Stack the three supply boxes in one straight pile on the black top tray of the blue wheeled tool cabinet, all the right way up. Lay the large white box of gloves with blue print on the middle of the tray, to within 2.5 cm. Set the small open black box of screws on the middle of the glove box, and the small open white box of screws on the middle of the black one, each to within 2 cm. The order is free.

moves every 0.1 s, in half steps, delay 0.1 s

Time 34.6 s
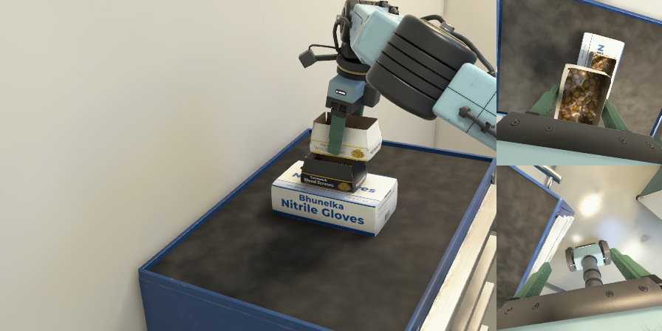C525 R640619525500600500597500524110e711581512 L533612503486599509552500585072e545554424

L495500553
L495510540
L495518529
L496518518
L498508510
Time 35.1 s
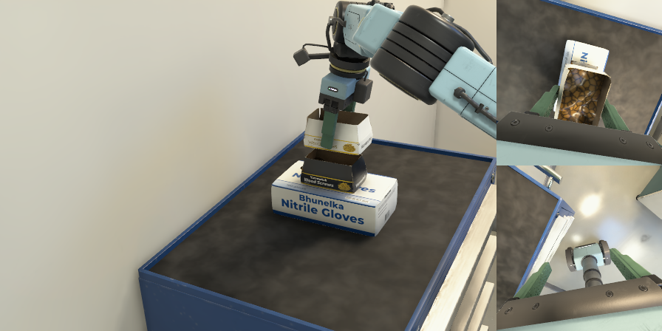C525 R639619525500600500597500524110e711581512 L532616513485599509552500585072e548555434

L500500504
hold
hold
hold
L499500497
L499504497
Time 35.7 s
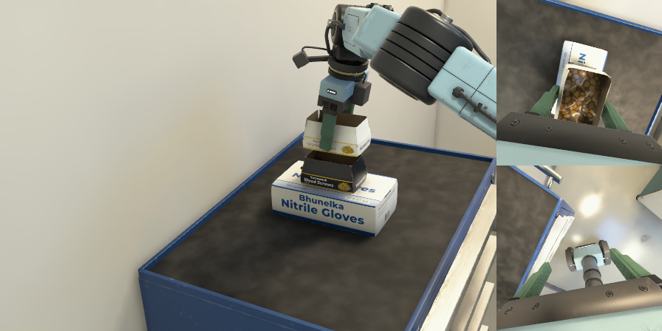C525 R640619525500600500597500524110e711581512 L532617514485598509552500585072e548556435

L499508497
L499508497
L499506497
L500502500
L500500500
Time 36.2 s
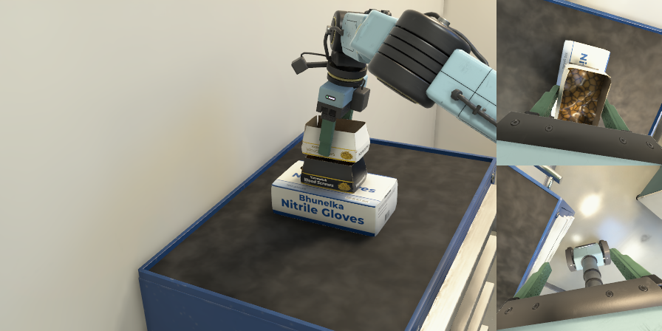C525 R640619525500600500597500524110e711581512 L531620513485598509552500585072e547557434

L502500501
L501502498
L501504498
L500502500
L500502500
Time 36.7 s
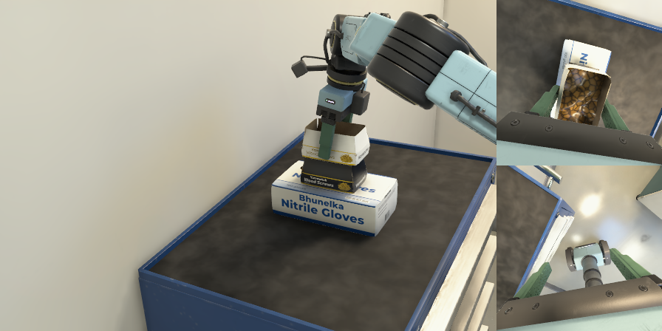C525 R639619525500600500597500524110e711581512 L531621513485598509552500585072e547557435

L501500498
L501500498
L500500500
L500502500
L501502498
hold
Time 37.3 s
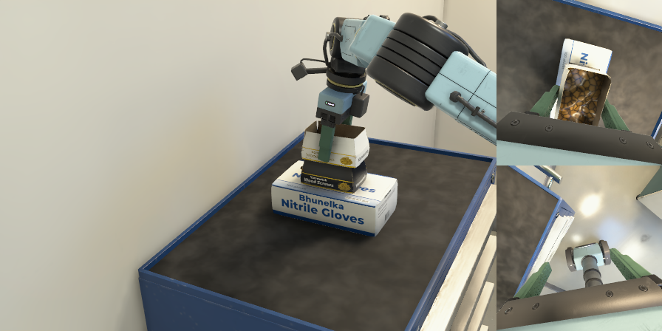C525 R640619525500600500597500524110e711581512 L531622513485599509552500585072e547557435

L500496500
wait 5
L504496500
L508496502
L506498501
L504500502
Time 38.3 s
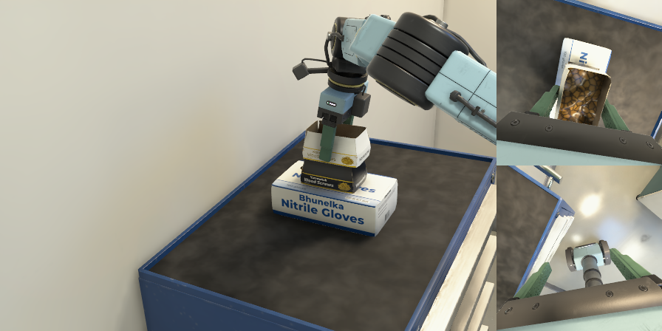C525 R640619525500600500597500524110e711581512 L532622514485598509552500585072e547557435

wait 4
L500502500
hold
hold
L500496500
hold
hold
hold
L500500500500500500514
L500500500500500500508
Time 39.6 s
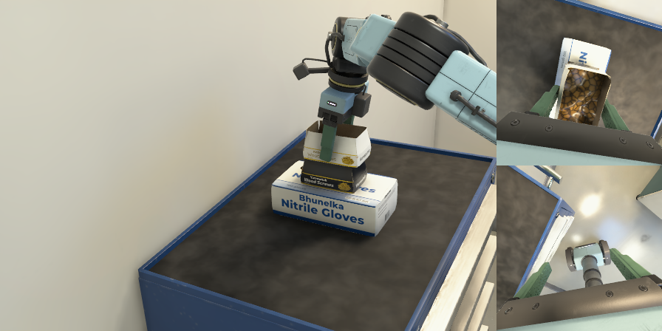C525 R640619525500600500597500524110e711581512 L532622514485598509552500585072e547557435

hold
hold
L500500500500500500520
hold
hold
hold
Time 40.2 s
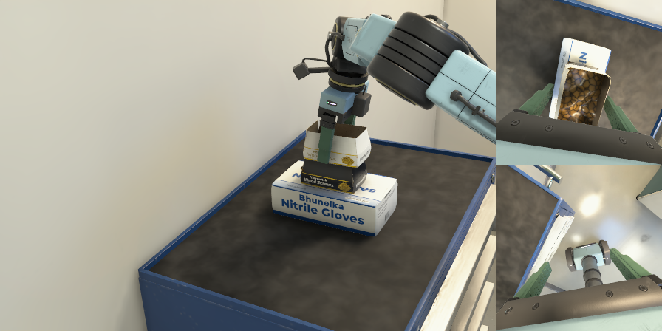C525 R640619525500600500597500524110e711581512 L532622514485598509552500585100e547557435

L500496500
L503488499
L505474498500500500503
L506456496
L507444494
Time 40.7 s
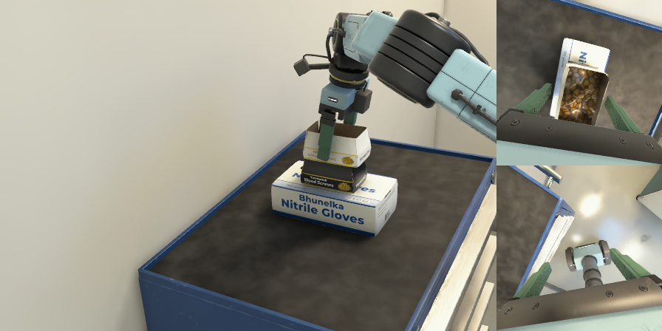C525 R640619525500600500597500524110e711581512 L533618513485598509552500585103e548555434

L509442491
L512444488500500500504
L516444485
L517446482
L520448476
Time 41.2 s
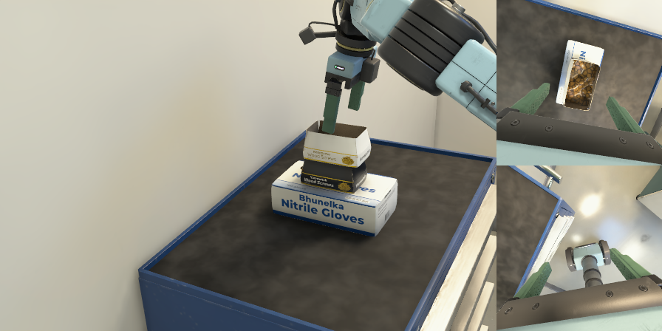C525 R640619525500600500597500524110e711581512 L536603510485598510552499585107e550550430

L518454475498500499503
L515466478
L511480485
L505492494
L501498498
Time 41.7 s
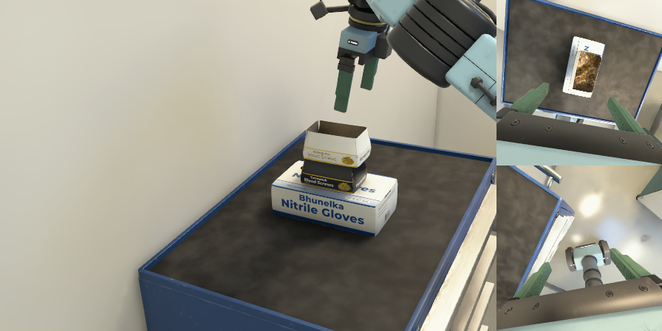C525 R640619525500600500597500524110e711581512 L540594505485599509552500585110e551547426

hold
hold
hold
hold
hold
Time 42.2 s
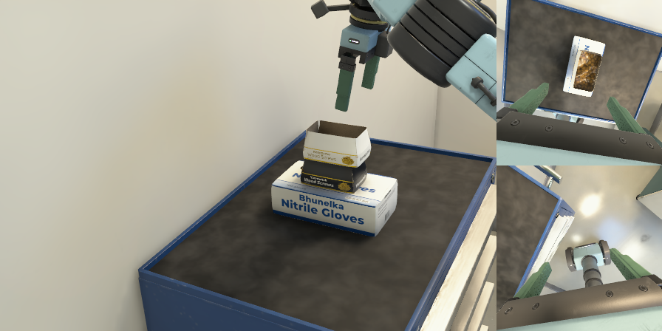C525 R640619525500600500597500524110e711581512 L540594505486599509552500585110e551547426

hold
hold
hold
hold
hold
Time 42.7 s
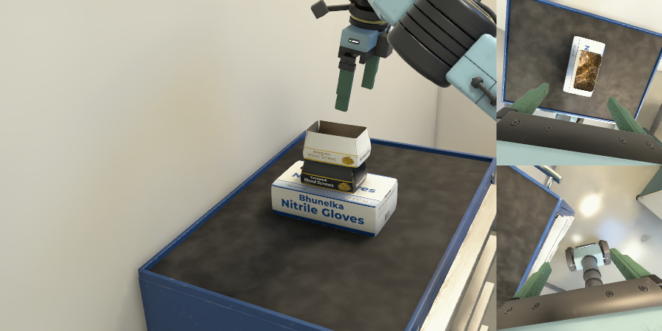C525 R640619525500600500597500524110e711581512 L540594505486599509552500585110e551547426

done
